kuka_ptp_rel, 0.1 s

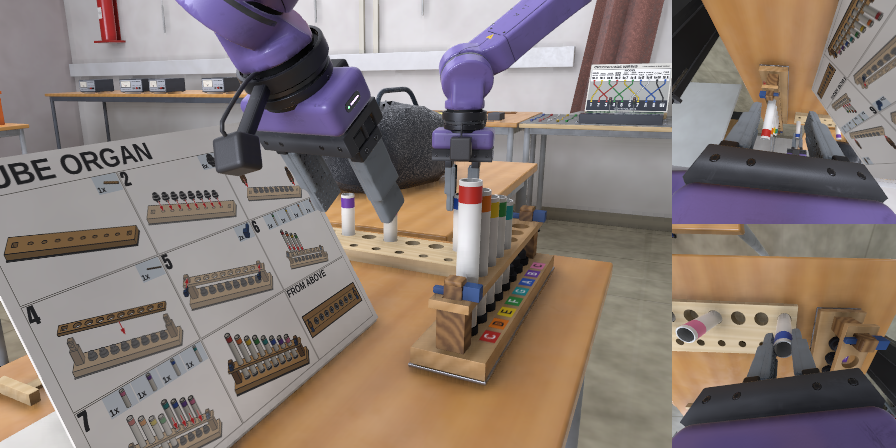R joints 108 53 41 106 75 63 105, 462 -286 103, 0 0 -100, -96 -27 0, 24. L joints 111 76 53 126 -47 -62 -46, 380 180 216, -7 -57 -82, 99 -11 0, 62. Torso joints 814. Base. Camera 117 603 330, 54 -80 -27, -83 -55 -2

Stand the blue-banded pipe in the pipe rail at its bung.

R: PTP_REL {A1 1.85, A2 0.55, A3 0.02, A4 1.17, A5 0.17, A6 1.65, A7 -0.45}
R: GRIP(0.1)
